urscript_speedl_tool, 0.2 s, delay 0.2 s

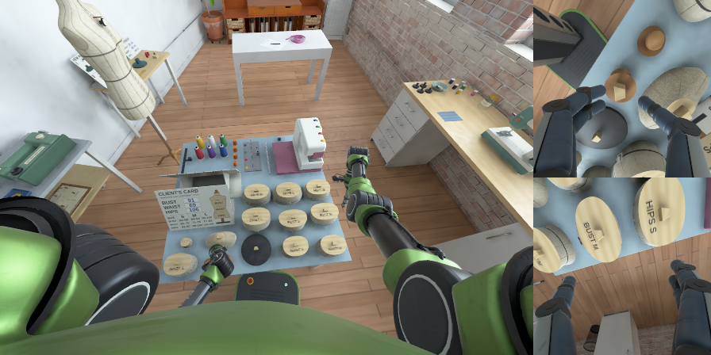R 400 861 446, 0 100 0, 9 0 100, 126, tips 0 -75 146, 12 74 147, -12 74 147. L -216 993 138, 0 100 0, -63 0 78, 45, tips 0 31 146, 12 -30 147, -12 -30 147. Base. Camera 1094, 0 85 53, 100 0 0

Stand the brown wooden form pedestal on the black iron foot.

speedl(in_tool([0.000, 0.000, 0.000, 0.00, 0.00, 0.00]), a=5) # right
rq_move(0) # right
set_thumb([0.000, 0.000, 0.000]) # right
set_index([0.000, 0.000, 0.000]) # right
set_middle([0.000, 0.000, 0.000]) # right
speedl(in_tool([-0.002, -0.001, 0.001, -0.01, 0.02, -0.01]), a=5) # left
rq_move(164) # left
set_thumb([0.000, 0.000, 0.000]) # left
set_index([0.000, 0.000, 0.000]) # left
set_middle([0.000, 0.000, 0.000]) # left
set_base([0.000, 0.000, 0.00])
